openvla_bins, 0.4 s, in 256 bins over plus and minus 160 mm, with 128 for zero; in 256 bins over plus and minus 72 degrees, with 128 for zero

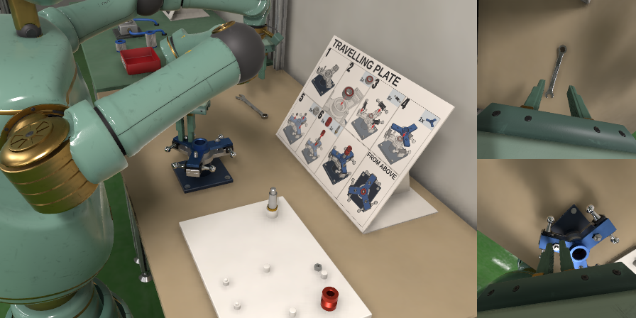R -123 -55 1085, -1 83 56, 98 11 -15, 12. L 44 -241 1339, 0 83 55, -86 28 -43, 44. Base. Camera 640, 0 -83 -56

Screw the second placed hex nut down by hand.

128 128 128 128 119 122 20 128 128 128 128 128 128 102 128 128 128
